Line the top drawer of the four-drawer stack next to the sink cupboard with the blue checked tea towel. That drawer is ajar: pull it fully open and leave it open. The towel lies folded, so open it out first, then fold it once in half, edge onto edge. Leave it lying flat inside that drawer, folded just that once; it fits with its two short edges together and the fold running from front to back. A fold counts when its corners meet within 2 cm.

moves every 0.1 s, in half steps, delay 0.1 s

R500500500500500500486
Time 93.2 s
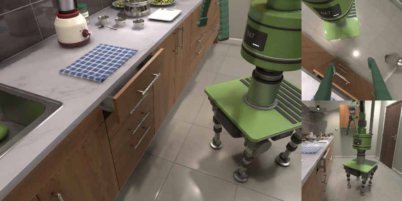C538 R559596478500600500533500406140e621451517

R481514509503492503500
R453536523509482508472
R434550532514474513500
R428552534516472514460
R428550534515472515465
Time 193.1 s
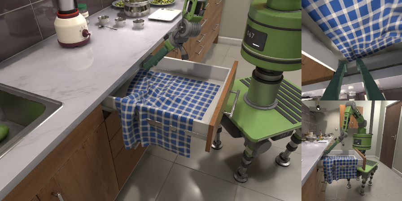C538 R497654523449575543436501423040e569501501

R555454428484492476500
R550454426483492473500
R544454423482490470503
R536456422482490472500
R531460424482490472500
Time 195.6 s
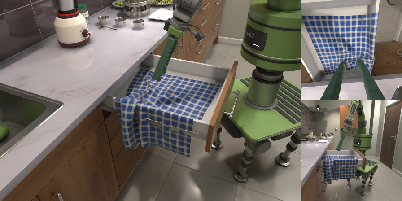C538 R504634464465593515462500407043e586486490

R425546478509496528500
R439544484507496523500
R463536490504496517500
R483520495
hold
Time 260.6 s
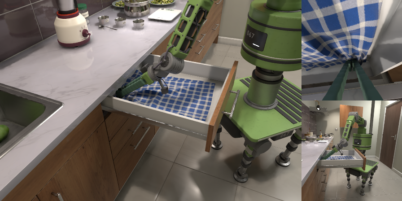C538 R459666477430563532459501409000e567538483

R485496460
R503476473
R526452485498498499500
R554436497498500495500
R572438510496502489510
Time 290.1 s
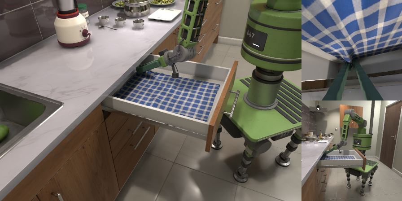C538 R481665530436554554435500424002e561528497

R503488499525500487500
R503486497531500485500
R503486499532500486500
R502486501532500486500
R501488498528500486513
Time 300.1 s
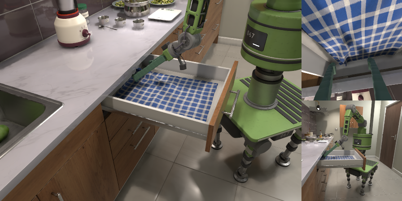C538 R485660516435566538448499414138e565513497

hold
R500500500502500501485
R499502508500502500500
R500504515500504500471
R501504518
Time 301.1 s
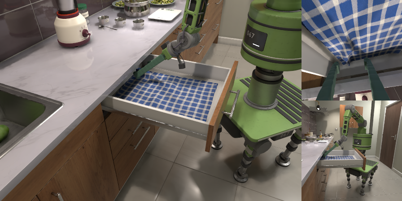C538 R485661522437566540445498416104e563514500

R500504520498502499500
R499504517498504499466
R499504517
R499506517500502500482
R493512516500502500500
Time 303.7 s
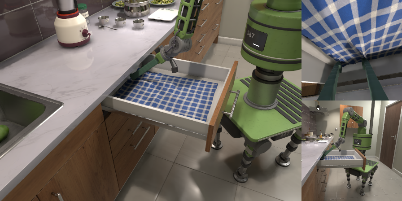C538 R479668525439567542442499418094e560522502

R501504498
hold
hold
R506490496
R514476493498500499500
R526466485496496494500
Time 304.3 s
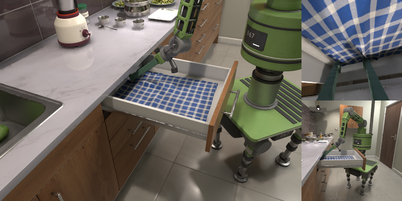C538 R479667525439567543442499418098e560521502

R539468480492492488503
R544470474489492480500
R545472472487492475506
R540476469484492471500
R533482471482492470506
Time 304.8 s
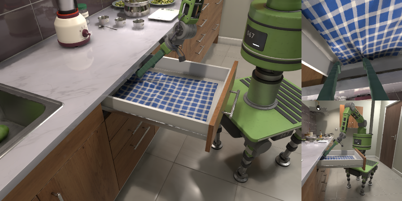C538 R489659519446577533448500415099e566505504

R524494476484492476500
R515504480488494482500
hold
R502502496
hold
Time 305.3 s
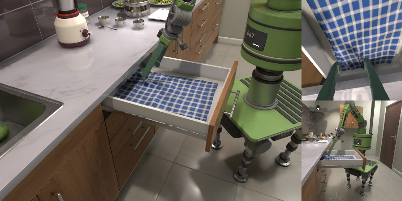C538 R495657513459589522453500412105e568497509

hold
R483502499507502510497
R467504496515502522495
R460506491516502529500
R458506492517502531500
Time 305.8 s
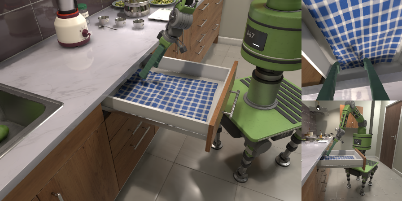C538 R492658513454585526452501412104e568500506

R453506493517500531496
R450512495515500531495
R450520504510500522500
R453526512507500514500
R459528515
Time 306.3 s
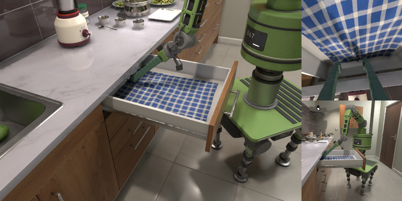C538 R479661513436567537450500413095e564516497

R468528512
R481524509
R491518505499500502507
R498510504
R502504505500498500514
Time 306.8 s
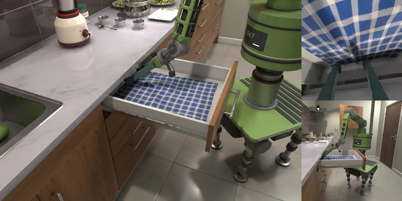C538 R472668515434564538450500413095e561525498

R505506509
R508504508500500500517
R508504508
R506504507498500499508
R508504508
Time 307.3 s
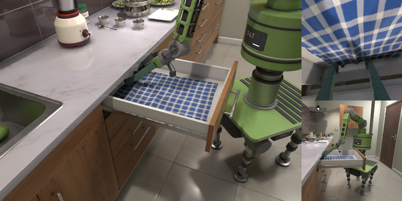C538 R473668517433564538450500413117e560525499

R508504508500500500511
R507504510
R505504509
R504504506
R504502502
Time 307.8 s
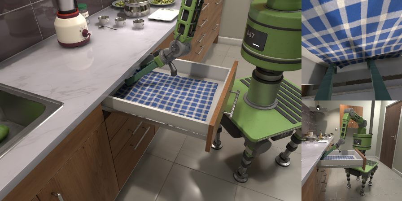C538 R474668519433564538451500413132e560525500

R509490500
R516478494496502498500
R528468486494502493500
R541466481493504486503
R553462478490502478500
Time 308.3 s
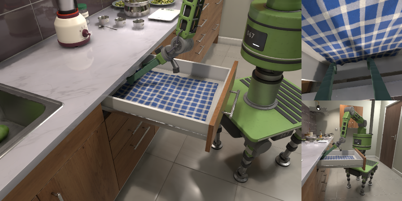C538 R478664518435566537450499413132e562519500

R562462477486500472506
R566462479483498469500
R562466479481496468508
R549480482483496473500
R535494489489496480500
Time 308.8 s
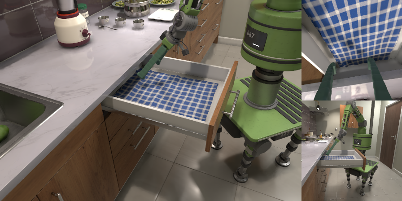C538 R494654512452584527451500413140e570497504

R518500493494498489500
hold
hold
hold
R484508512506500511492
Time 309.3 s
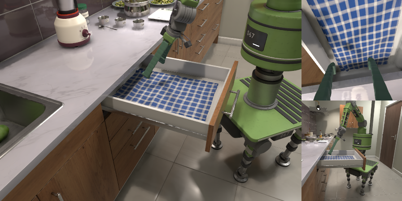C538 R499653510460589522453500412140e571493507

R466514522514498523483
R456518520516496529500
R453514519517496531476
R450514520516498533500
R447518521516498533486
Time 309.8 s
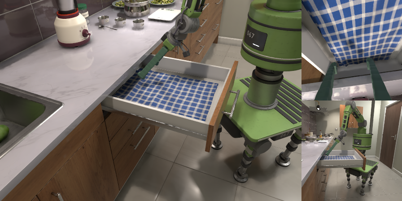C538 R491657515444577530454501411125e568502503

R447524522512496527500
R448530523507496518500
R455532522505498509500
R464530517
R478524510
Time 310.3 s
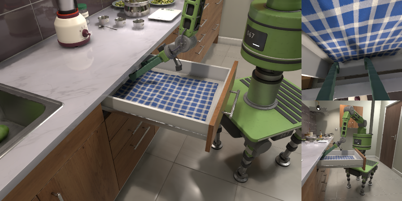C538 R477664521430562535456500410111e561520502

R489520506499500502505
R496512505
R499506506500500500511
R503504508
R503504508
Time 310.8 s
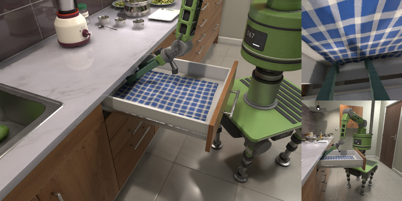C538 R474668523430562535455500410114e559525504

hold
hold
R507490499
R518476495499500497500
R533468484495504491500
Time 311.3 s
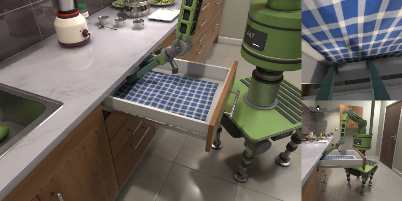C538 R474667524430562535455500410122e559524504

R548466475491508485507
R559466469488506477500
R565464467486504472514
R564464465484502467500
R558468462482500466517
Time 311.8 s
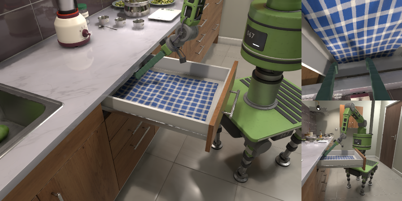C538 R488658517441574532452500412123e566506503

R547478468482500470500
R536492477486500477500
R520500485493498486500
hold
R502500501499500497500
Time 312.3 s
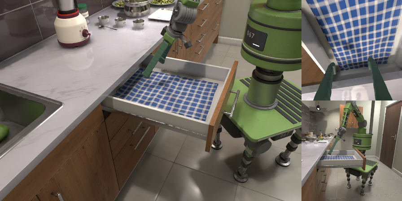C538 R499653510459589522453500412140e571493507

hold
hold
R519478476497500492500
R539456451491498485500
R546444439490498483500
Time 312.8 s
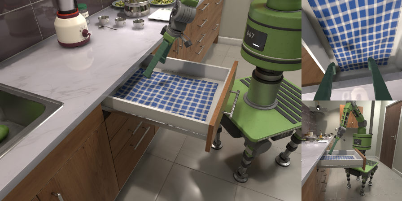C538 R501652508462590521453500412140e573491507

R546448439491498481500
R546450435489498480500
R549450432488498477500
R550450430489496475500
R547454427489496475500
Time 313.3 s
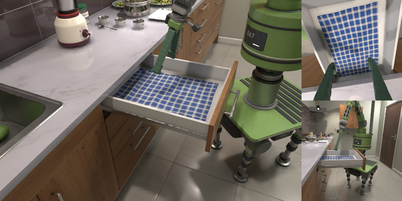C538 R513637492477597512454500411140e583479506

R548454425487498475500
R549452428486498477500
R539466441489496480500
R529486458494498484500
R514498478495500491500
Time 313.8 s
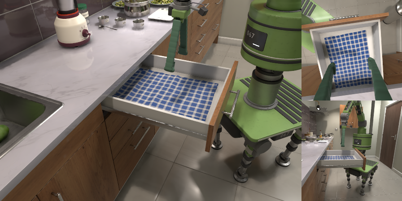C538 R525625473496600502457500410140e589474504

R506500492
hold
hold
hold
hold
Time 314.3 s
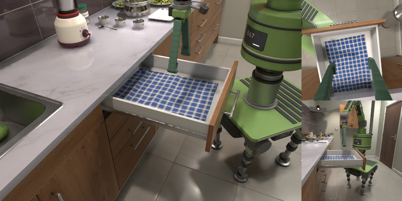C538 R527625470499600500457500410140e589475503

hold
hold
hold
hold
hold
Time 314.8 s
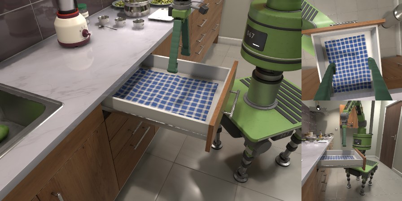C538 R527625470500600500457500410140e589475503

hold
hold
hold
hold
hold
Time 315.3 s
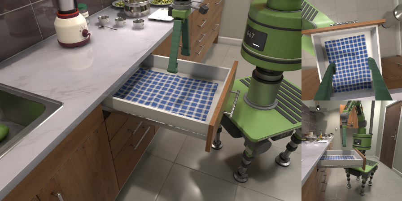C538 R527625470500600500457500410140e589475503

done
